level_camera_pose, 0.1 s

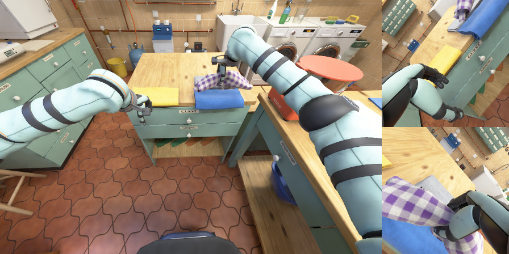R 137 304 534, 0 100 0, -5 0 100, 14, tips 12 26 104, 18 53 105, 4 54 105. L -158 336 333, 0 100 4, -9 4 -100, 53, tips 12 -7 105, 18 -72 105, 3 -72 105. Base. Head -3 34. Camera 1241, 1 77 64, 100 -1 0
R534576383500600500495500600014t500500500i500500500m500500500 L460584333500600504491504400053t500500500i500500500m500500500 B500500500 E500500

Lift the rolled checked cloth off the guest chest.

R534576383500600500495500600000t502513496i499492497m500497499 L460584333500600504491504400054i500501500 B492497500 E500501
